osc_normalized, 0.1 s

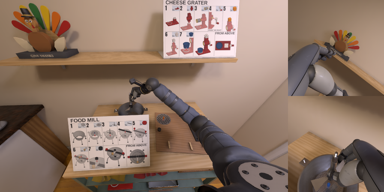R 642 -150 239, 6 47 -88, 100 -10 2, 2, tips 16 34 124, 16 59 125, 6 45 63, -10 43 56, -22 42 51. L 373 330 550, 59 -80 -10, -78 -53 -33, 96, tips 15 12 123, 21 -106 124, 4 -106 125, -13 -107 122, -28 -104 102. Base. Camera 131 -33 646, 75 -31 -58, -39 -92 0

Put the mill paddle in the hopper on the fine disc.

[0.000, 0.000, 0.000, 0.000, 0.000, 0.000, 0.99, 0.000, 0.000, 0.000, 0.000, 0.000, 0.000, 0.000, 0.000, 0.000, 0.000, 0.000, 0.000, 0.000, 0.000, 0.000, 0.000, 0.000, 0.000, 0.000, 0.000, 0.000, -1.00, 0.000, 0.000, 0.000, 0.000, 0.000, 0.000, 0.000, 0.000, 0.000, 0.000, 0.000, 0.000, 0.000, 0.000, 0.000, 0.000, 0.000, 0.000]
